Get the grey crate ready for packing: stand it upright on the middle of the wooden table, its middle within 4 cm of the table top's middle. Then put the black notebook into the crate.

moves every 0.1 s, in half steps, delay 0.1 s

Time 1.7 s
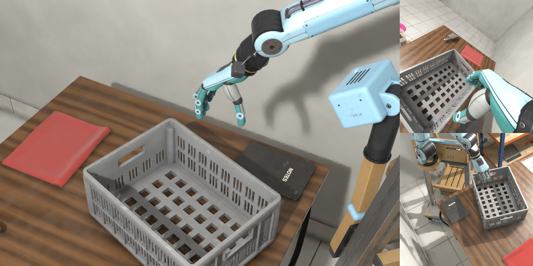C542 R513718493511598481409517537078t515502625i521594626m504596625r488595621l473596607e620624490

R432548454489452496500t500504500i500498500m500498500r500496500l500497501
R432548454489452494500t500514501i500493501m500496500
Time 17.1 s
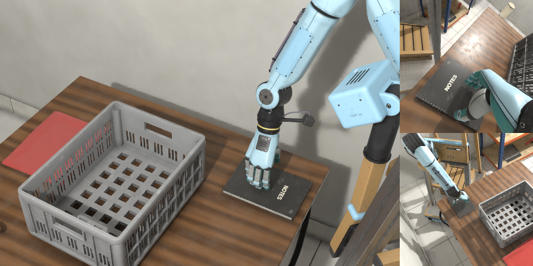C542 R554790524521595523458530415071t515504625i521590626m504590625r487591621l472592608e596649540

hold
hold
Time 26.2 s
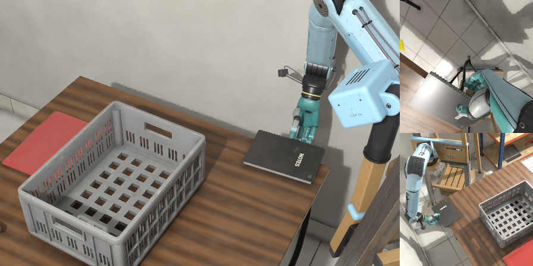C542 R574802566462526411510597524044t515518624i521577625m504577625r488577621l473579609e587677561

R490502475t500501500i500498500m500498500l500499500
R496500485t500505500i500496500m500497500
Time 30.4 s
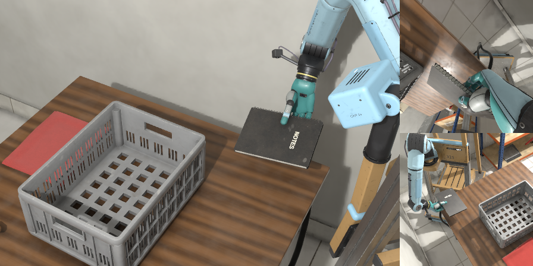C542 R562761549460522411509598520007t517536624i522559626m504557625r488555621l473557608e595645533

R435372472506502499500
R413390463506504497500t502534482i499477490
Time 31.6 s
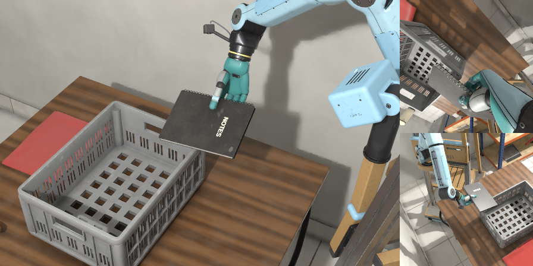C542 R509739528457532415515595529007t517536624i522559626m504557625r488556621l473557608e586641510

R363494442506504497500
R363494442t501534482m501491496
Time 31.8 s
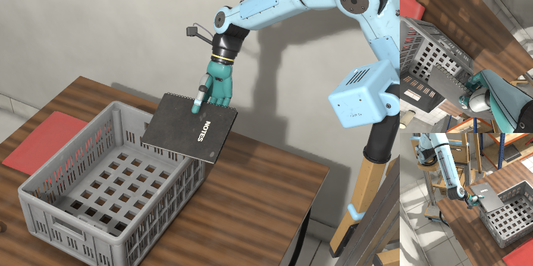C542 R498739524457534416516594530007t517536624i522559626m504557625r488556621l473557608e581645507

R363492442506504499500
R363492442506504499500
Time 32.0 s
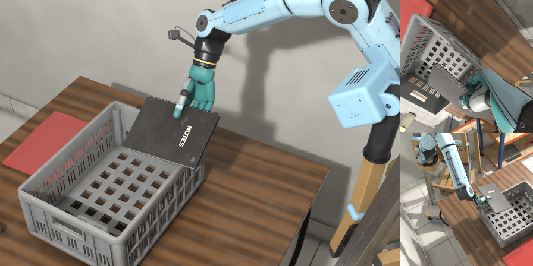C542 R486739519457536417517593532007t517536624i522559626m504557625r488556621l473557608e575649505

R364496444506504499500
R366504446
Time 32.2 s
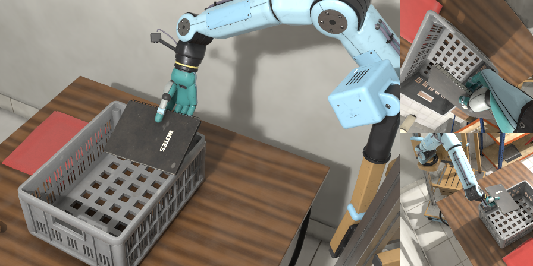C542 R475738515456538418518593533007t517536624i522559626m504557625r488556621l473557608e569654503

R381528452504504499500e422584480
R404560458
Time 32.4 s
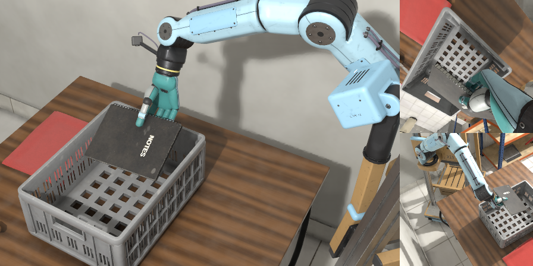C542 R464739511456539419519592534007t517536624i522559626m504557625r488556621l473557608e563661502

R435592470502502500500
R465614485
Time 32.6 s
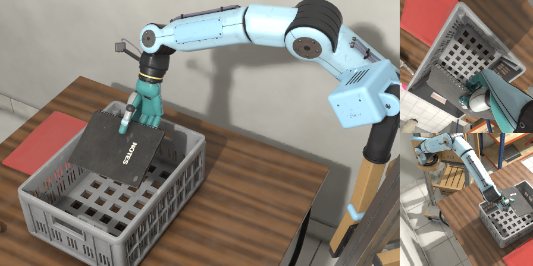C542 R455746507456540420520591535007t517536624i522559626m504557625r488556621l473557608e557667500

R487626494
R498630500
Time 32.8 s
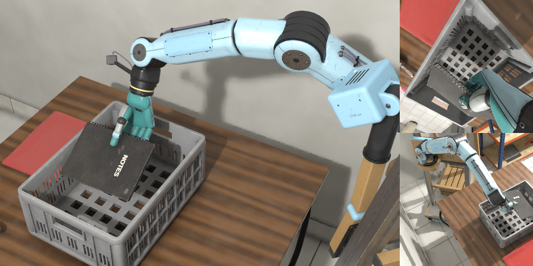C542 R453754506456541420520591535007t517536624i522559626m504557625r488556621l473557608e554673501

R502626500
R504620499t500534482m500492496
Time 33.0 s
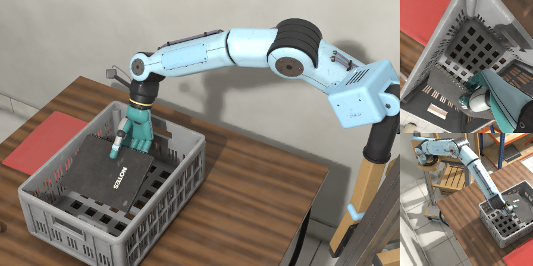C542 R453767506456540420520591535007t517536624i522559626m504557625r488556621l473557608e551678502

R504600501e476552502
R504576499e480542501
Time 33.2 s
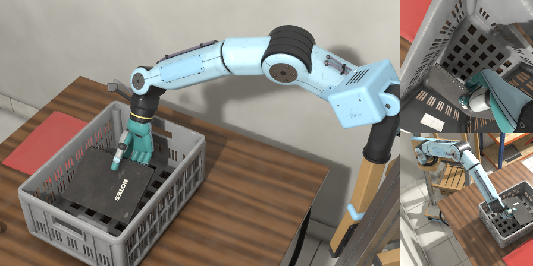C542 R453776506456540420520592535007t516536624i522559626m504558625r488556621l473557608e549682503

R502556500e487532496
R502544500e488528504
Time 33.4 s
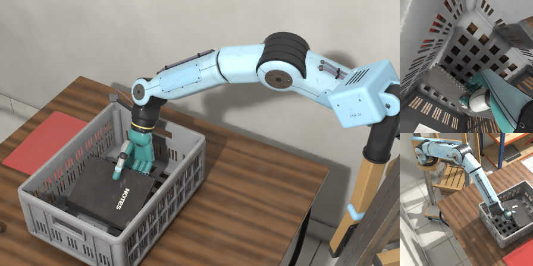C542 R453781506456540420520591535007t516537624i522559626m504558625r488556621l473557608e548685503

R502536500e491524506
R502530500e493520505
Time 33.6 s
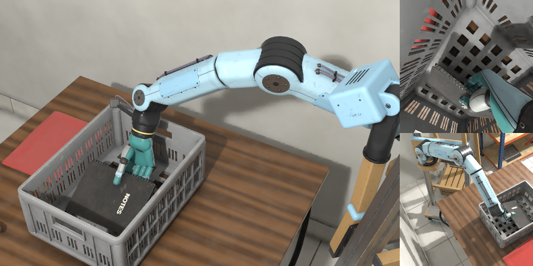C542 R453785506456540420520591535007t516537624i522558625m504558625r488557621l473557608e547688503

R502520500m501490496r501494498e497512505
Re499506504
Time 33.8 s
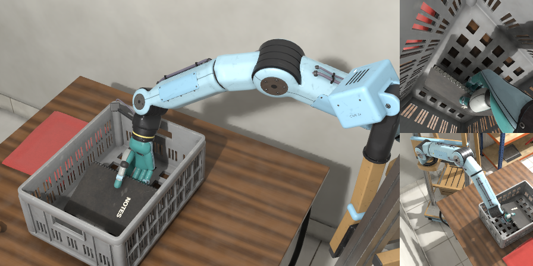C542 R453788506455540420519592535007t515536624i522558625m504558625r488558622l472558609e546689503

hold
R504500499502500498500
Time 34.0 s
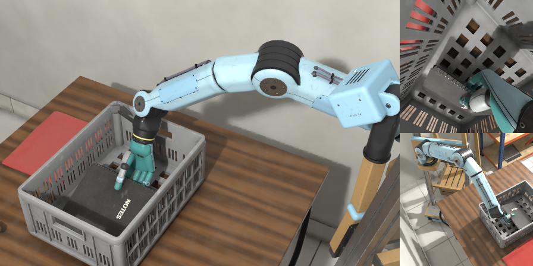C542 R453788506455540420519592535007t515536624i522558625m504558626r488558622l472559609e546689504

hold
hold
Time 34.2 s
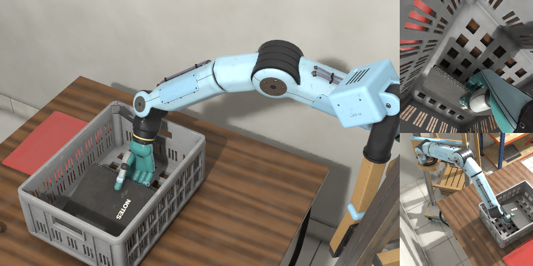C542 R453788506455540420520591535007t515536624i522558625m505558626r488558622l472559609e546689504

hold
hold
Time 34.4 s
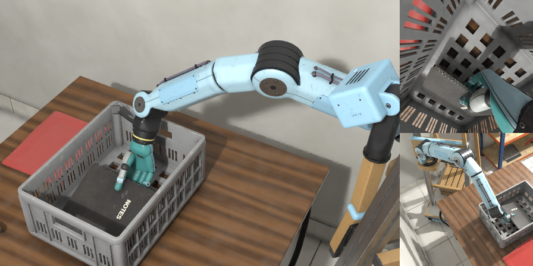C542 R453788506456541420520591536007t515536624i522558625m505558626r488558622l472559609e546689504

R502496498
R502498500504500497500t501518493i498488495m500495498r500496498l501499500
R505502503509500494500t500500501i500499500m500499500r500499500l500499500
R505504503519500489500t500499500i500501500m500501500r500501500l500501500
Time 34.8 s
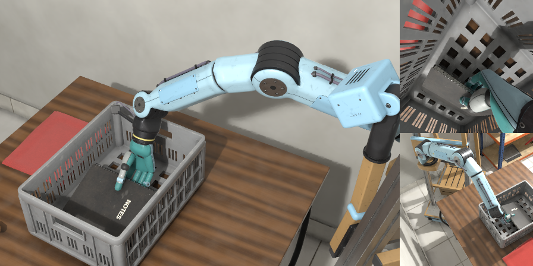C542 R453789506456542421521591537008t515535624i522558626m504559626r488559622l473559609e546689503

R504504501530500483500
R501502496537500480500
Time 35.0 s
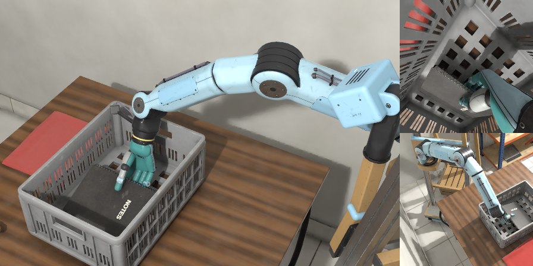C542 R453790507458549424524587543011t515534624i522560626m504560626r488560622l472561609e546689500

R499502492541500477500
R499502496541500477500t500498500i500504500m500504500r500504500l500503499
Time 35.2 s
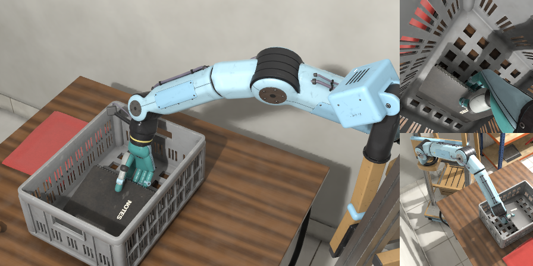C542 R454791507461560430529580552012t515533624i522559626m504560626r488560622l472563609e545690493

R503502504537500478500t500494500i500509500m500507500r500508499l500506499
R510502515530500483500t501497499i500504500m500504500r500504499l501502499
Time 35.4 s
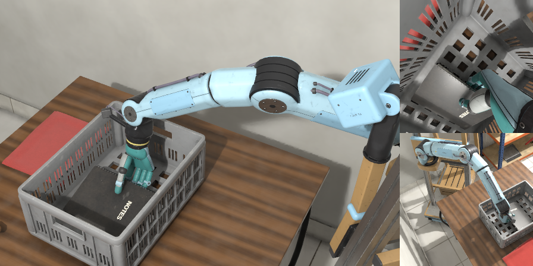C542 R454791507465569437533572560018t514530624i522563626m504563626r488563622l472566609e544692488

R518500525519500489500t501495500i499504500m500505500r500504500l501504500
R522494535511500494500t501498500m500502500r500501500l501501500
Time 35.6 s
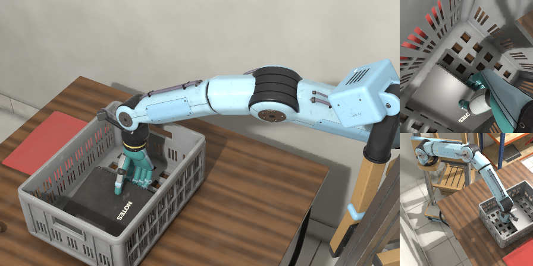C542 R455792509468574442536567565023t515527624i522565626m504565626r488566621l473568609e543694486

R524484539t501495500i499505500m500505500r500504500l500505500
R521464531500500500500t500498500i500503500m500503500l500503500
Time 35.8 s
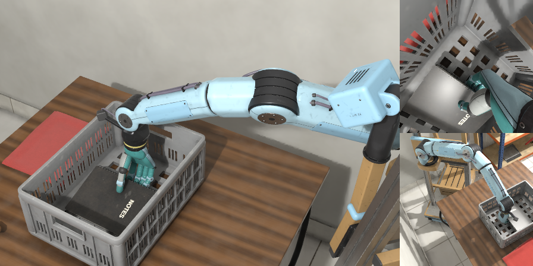C542 R456792512468576443537565566027t515525624i521567626m504568626r488567622l473571609e544693486

R516436522494500503500t500496500i500506500m500505500r500506500l500506500
R510406513492500503500t500499500i500502499m500502499r500502500l500502500
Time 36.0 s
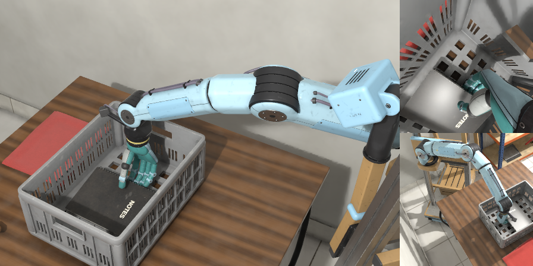C542 R458788514468575442536566566032t515523624i521571626m504571626r488571622l473574609e545689487

R508380511492500503500t500496500i500505499m500505499r500504500l499503500
R507364509494500503500t500498500i500502500m500502499r500502500l499500500
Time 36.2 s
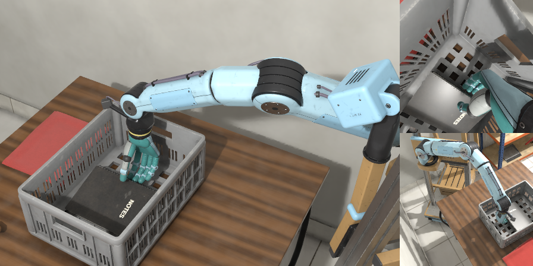C542 R458779515467573441536568564035t515522624i521572625m504572625r488573622l473575609e547684489

R508358511t500495500i500505500m500505500r500505500l499504500e533436505
R508356511496500503500t500497500r500503500l500503500e533440505
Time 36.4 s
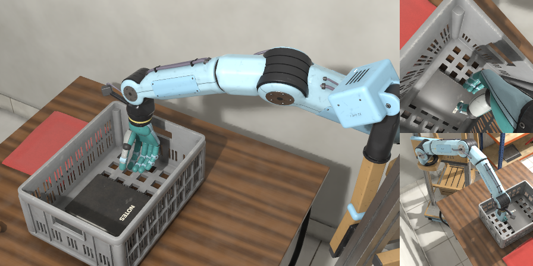C542 R458771516467573440535569564039t515521624i521574625m504574625r488574622l472576609e550678489

R510356511496500503500t500494500i500505500m500506500r500505500l500505500e531444507
R510356511t500497500i500502500m500503500r500502500l500502500e532448511
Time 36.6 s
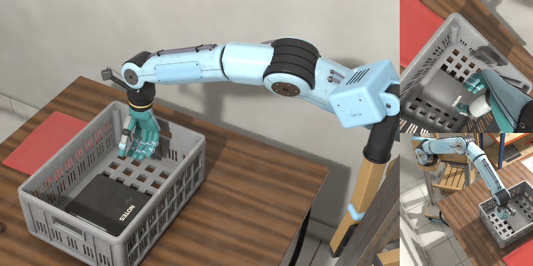C542 R459760517466572440535569563043t515518624i521577625m504577625r488577622l472579609e552674490

R510356511496500501500t500495500i500505500m500505500r500505500l500505500e531454515
R507366509496500501500t500493500i500507500m500506500r500507500l500507500e525464516
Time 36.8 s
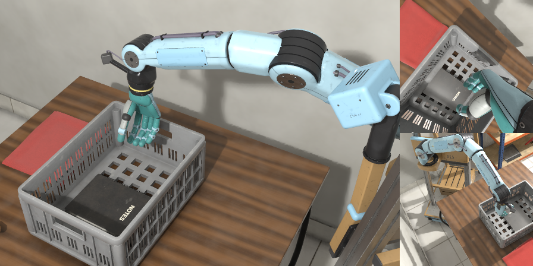C542 R460746518465571439535570562049t515515624i521579625m504580625r488579622l472581609e555670490

R507386509496500501500t500490500i500510500m500509500r500510500l500510500
R507416505t500488500i500511500m500511500r500511500l500510499
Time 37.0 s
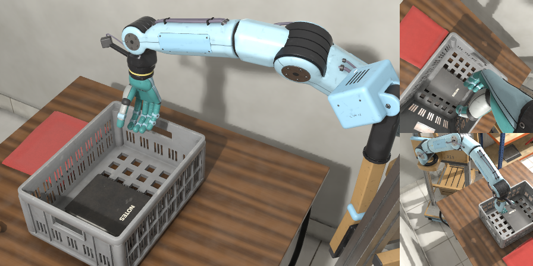C542 R460738519465571438535571562056t515512624i521583625m504583625r488583622l472586609e557667492

R505452503t500489500i500510500m500510500r500510500l500508498
Ri500506500
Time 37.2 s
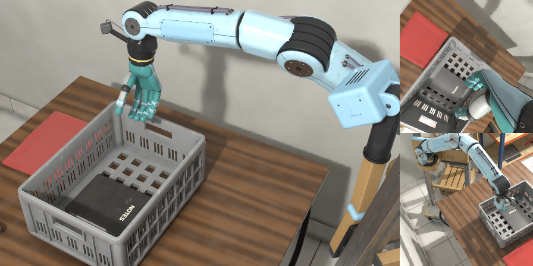C542 R460730519465570438535571561074t515503624i521592625m504592625r488592622l472593608e558666493

hold
hold
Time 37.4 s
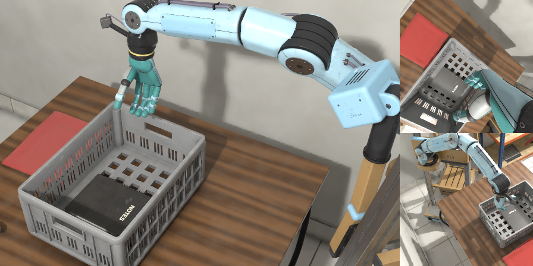C542 R460730519465570438535571561079t515500624i521594625m504594625r488594622l472595607e558666493

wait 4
R504496497
hold
hold
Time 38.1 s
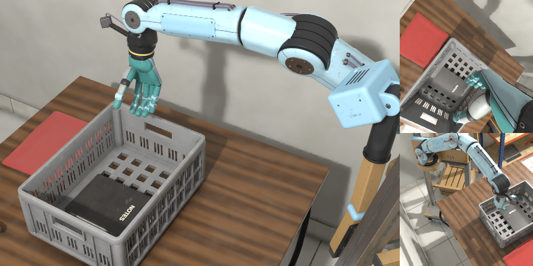C542 R460730519465570438534571561080t515499624i521594625m504594625r488595622l472596607e558666493

R504498499
hold
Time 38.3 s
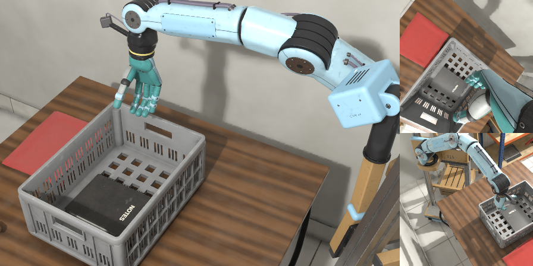C542 R460730519465570438534571561080t515499624i521594625m504594625r488595622l472596607e558666493

hold
hold
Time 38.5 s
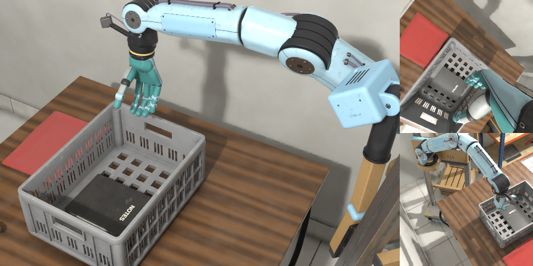C542 R461730519465570438534571561080t515499624i521594625m504594625r488595622l472596607e558666493

hold
hold
